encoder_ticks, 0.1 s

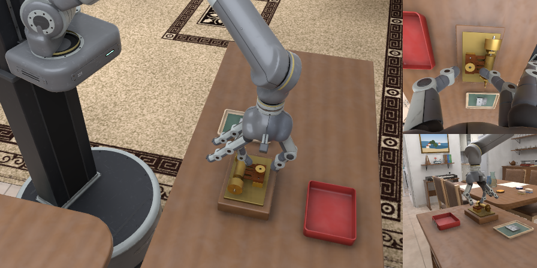R joints -28 54 -46 79 20 75 118, 723 11 109, 0 0 -100, -96 -29 0, 44, tips 0 -35 176, 30 122 159, 0 32 178, -30 122 159. Torso joints 730. Camera 977 -684 898, -38 61 -69, 85 53 0
1726,2667,1527,2944,2275,2898,3396,44,0,-35,176,30,122,159,0,32,178,-30,122,159,730

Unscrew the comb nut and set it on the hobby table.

1715,2680,1502,2942,2295,2910,3482,44,0,-35,176,30,125,156,0,33,178,-30,125,156,730
